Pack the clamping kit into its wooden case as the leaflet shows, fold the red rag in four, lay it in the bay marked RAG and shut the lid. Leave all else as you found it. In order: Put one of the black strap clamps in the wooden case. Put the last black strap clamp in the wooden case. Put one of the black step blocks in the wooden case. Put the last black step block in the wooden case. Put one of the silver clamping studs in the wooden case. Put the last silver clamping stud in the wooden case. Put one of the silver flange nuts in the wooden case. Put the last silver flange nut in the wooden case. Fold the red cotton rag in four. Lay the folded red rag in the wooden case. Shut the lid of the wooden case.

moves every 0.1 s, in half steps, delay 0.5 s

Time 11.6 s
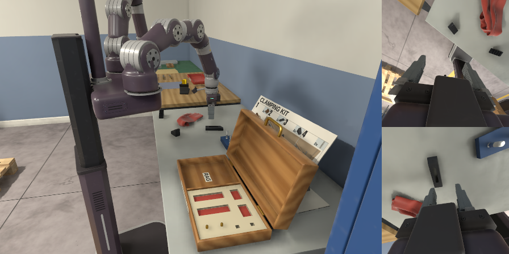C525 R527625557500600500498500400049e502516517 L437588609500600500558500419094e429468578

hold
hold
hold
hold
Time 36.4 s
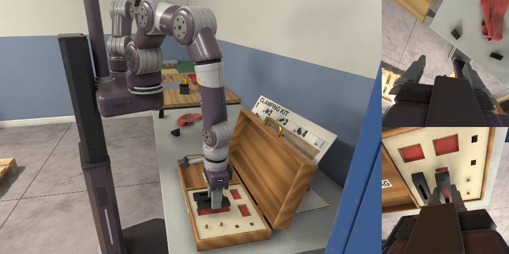C525 R517632393500600500516500401030e502509409 L438588613500600500558500419094e430468585

R499496504
hold
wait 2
R503510500491498495500e499512510 Le501500501
R504522498484498491500e498522514 Le503500503
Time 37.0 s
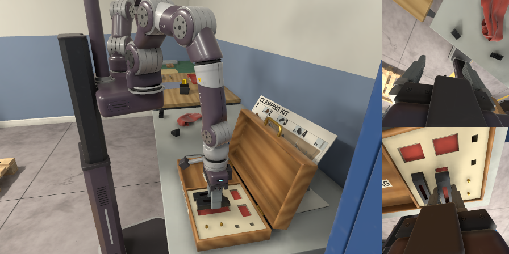C525 R517632393500600500516500401030e502509409 L438588613500600500558500419094e430468585

R504522501
R501512501
R497506503499500499500
R494502503
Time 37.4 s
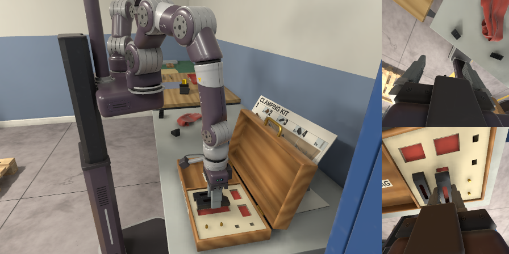C525 R517633393502600498517498401030e502510410 L438588613500600500558500419094e430468585

R490498505
R489496506
R490496508501500501500
R489498506504500504500
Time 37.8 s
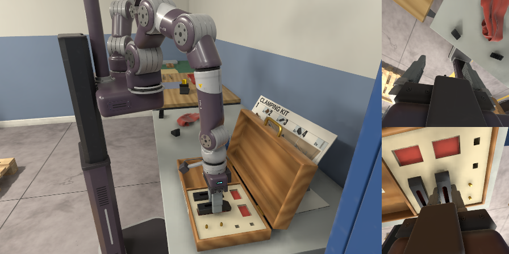C525 R518637393505600493517492402030e502514411 L438588613500600500558500419094e430468585

R492504506509500508500
R493508505515500511500
R496508504512498508500
R497506503
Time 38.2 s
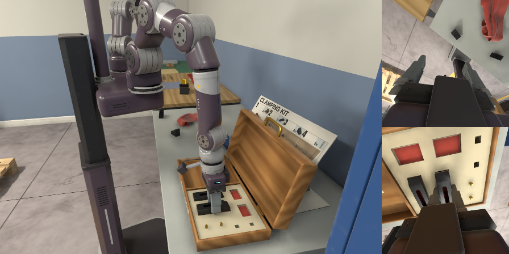C525 R517637394506600492517492402030e502513411 L438588613500600500558500419094e431468585

hold
hold
hold
hold
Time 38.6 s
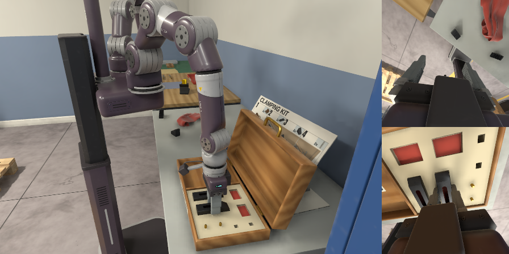C525 R517638393500600500517500401030e503515408 L438588613500600500558500419094e430468585

R497502503501500501517
hold
hold
R500502500500500500500
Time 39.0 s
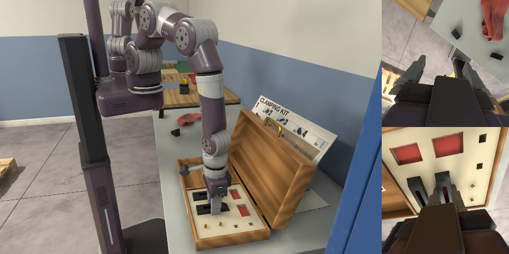C525 R517638393501600499517499401030e504515408 L438588613500600500558500419094e430468585

R501498499
hold
hold
R499498501500500500503
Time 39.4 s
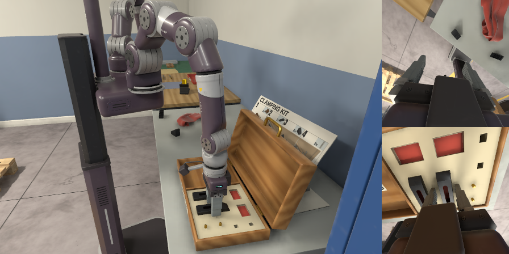C525 R517638394500600499517499401046e504515408 L438588613500600500558500419094e430468585

R499490501
R500454503
R501422511501498501500
R501428538501488501500
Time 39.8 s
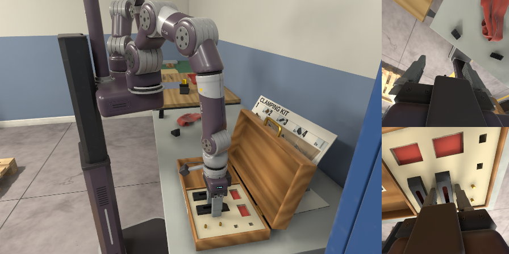C525 R517638394500600499517499401047e504515409 L438588613500600500558500419094e430468585

R502454566501476501500
R505480590501466501503
R504494603501464501500
R503500610503462500494
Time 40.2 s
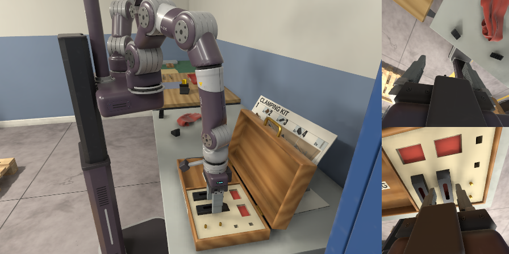C525 R517630395500600499517499402050e502507411 L438588613500600500558500419094e431468585

R503500610503462500500e517494574 Le501500501
R503498610500460500500e504498588 Le503500503
R504496609500460500504e491500594 Le499500504
R504498609501462501500e485502594 Le499500504
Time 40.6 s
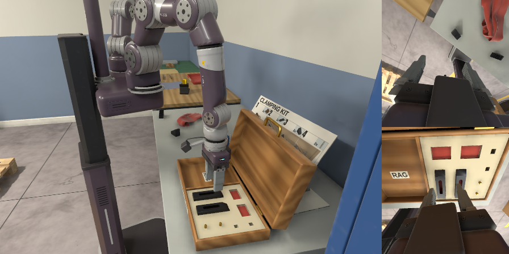C525 R518624412500600499537499407053e506500422 L438588613500600500558500419094e431468585

R503500610501462501500e493502588
R504500609503462500500e490502585 Le500498500
R504498609503462500500e493502582
R504498609503460500500e496502582
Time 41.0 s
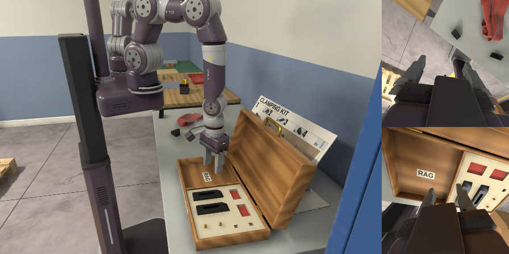C525 R519624434500600499562499421053e507499439 L438588613500600500558500419094e431467585

R502500599503464500500
R500500562503478500500
R500498524
hold
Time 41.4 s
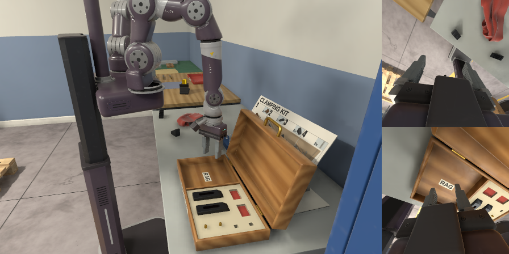C525 R520624457500600499580500440047e506499457 L438588613500600500558500419094e431467586

hold
hold
hold
hold
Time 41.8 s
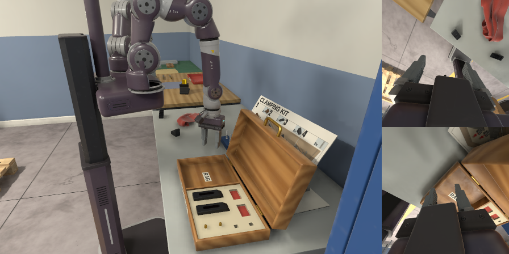C525 R520624471500600500589500455047e506500467 L438588614500600500558500419094e431467586

R500500497
hold
hold
hold
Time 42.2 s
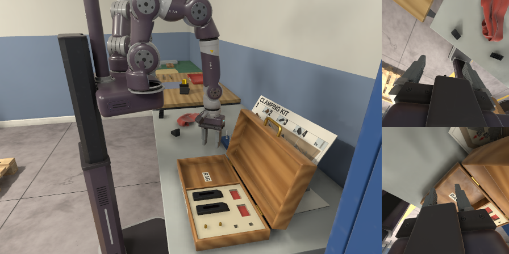C525 R520624471500600500589500455047e506500467 L438588613500600500558500419094e431467586

B500501500
B500506500
B499516500
B498527500
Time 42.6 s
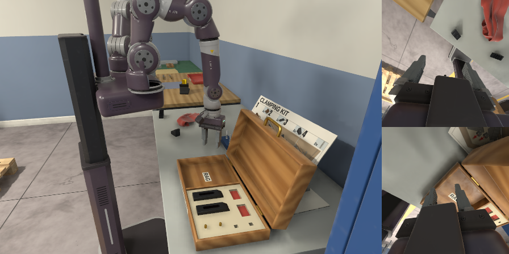C525 R521624470500600500589500455047e506500467 L438588613500600500558500419094e431467586

B497538500
B497546500
B497554499
B497560499
B496565499
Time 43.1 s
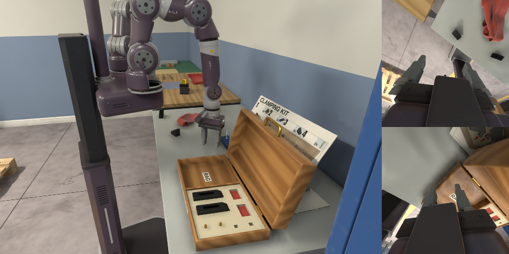C525 R519625473500600501589501455047e503500472 L436587616500600500558501419094e428467591

B495567500
B495568500
B496568500
B496564499
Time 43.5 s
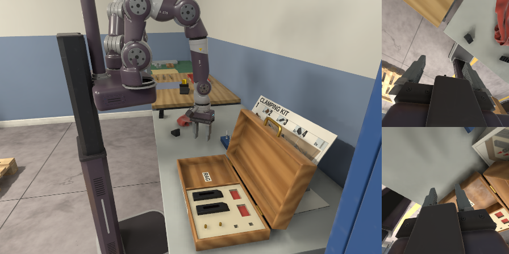C525 R509624492500600500589500455047e492500491 L426588635500600500558500419094e417467610

B496558499
B497553500
B498544500
B498534500
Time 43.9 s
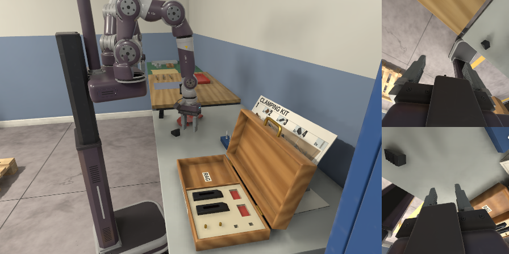C525 R495624516500600500589500455047e478500516 L412588660500600500558500418094e404467635

B498524500
B499513500
hold
hold
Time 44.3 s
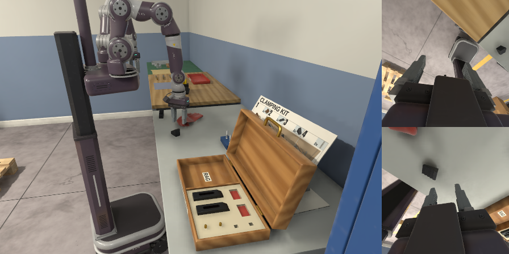C525 R483624538500600500589500455047e468500535 L401588681500600500558500418094e393467654

hold
hold
hold
hold
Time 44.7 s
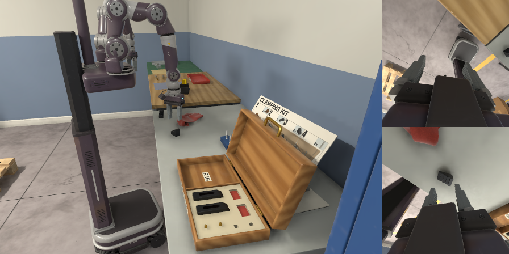C525 R479624545500600500589500454047e464500541 L397588689500600500558500418094e390467660

hold
hold
R485500535500492500500
R471502574500486500500
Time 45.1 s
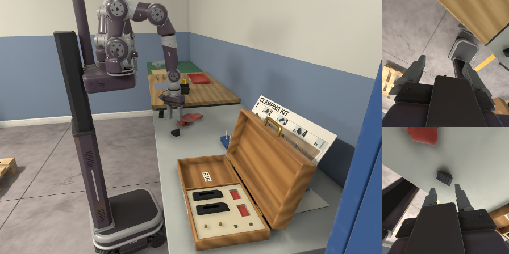C525 R479624544500600500589500454047e464500541 L397588688500600500558500418094e390467660

R464502594500482500500
R461502594500480500500
R462502593500480500500
R462502593501480501500
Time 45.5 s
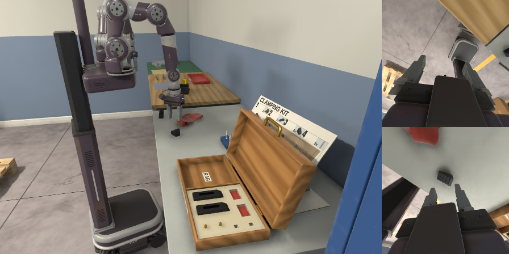C525 R479624545500600500589500455047e464500544 L397588688500600500558500418094e390467660

R462502593501482501500
R464502594503482500500e460510556 Le499500501
R462502593503480500500e459510552
R461502594501480501500e463512550
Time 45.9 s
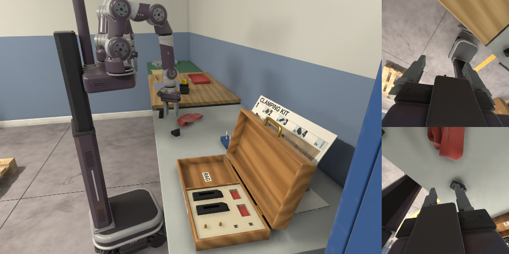C525 R472625564500600499594500467047e459500559 L397588688500600500558500418094e390467660

R461504594501482501500
R462502593503482503500
R462502593503480503500
R466502585501482501500
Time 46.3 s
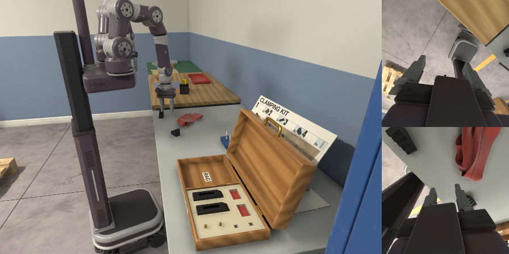C525 R464626584501600499598499480047e451502572 L397588688500600500558500418094e390467660

R477500555503488500500
R491498522
R497500503
R499500499501500501500
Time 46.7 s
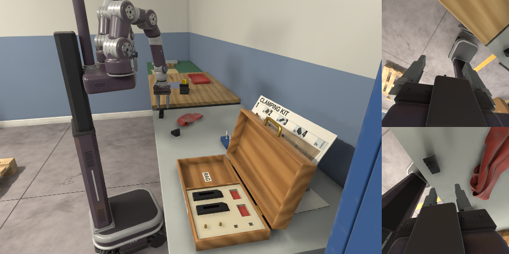C525 R456626604500600499600500493047e444506582 L397588688500600500558500418094e390468659

hold
hold
R500534497
R500568494500502500500
